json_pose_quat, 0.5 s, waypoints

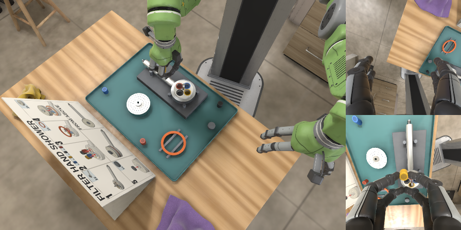R 455 -214 171, 1 -1 -100, -92 40 -1, 14, tips 18 -14 147, 18 16 147, -18 6 143, -18 -5 143. L 632 188 294, 0 0 -100, 0 -100 0, 126, tips 18 74 147, 18 -74 147, -18 -74 147, -18 74 147. Base. Camera 869 -19 887, -35 -15 -92, -37 93 -1
{"right": {"position": [0.455, -0.214, 0.171], "rotation": [0.000, 0.548, -0.836, 0.006], "gripper": 0.014, "thumb": [0.018, -0.014, 0.147], "index": [0.018, 0.016, 0.147], "middle": [-0.018, 0.006, 0.143], "ring": [-0.018, -0.005, 0.143]}, "left": {"position": [0.632, 0.188, 0.294], "rotation": [0.001, -1.000, 0.000, 0.001], "gripper": 0.126, "thumb": [0.018, 0.074, 0.147], "index": [0.018, -0.074, 0.147], "middle": [-0.018, -0.074, 0.147], "ring": [-0.018, 0.074, 0.147]}, "base": [0.000, 0.000, 0.000]}

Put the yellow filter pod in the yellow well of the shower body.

{"right": {"position": [0.463, -0.125, 0.126], "rotation": [0.000, 0.550, -0.835, 0.001], "gripper": 0.000, "thumb": [0.018, 0.004, 0.139], "index": [0.018, -0.009, 0.135], "middle": [-0.018, -0.007, 0.136], "ring": [-0.018, 0.009, 0.135]}}
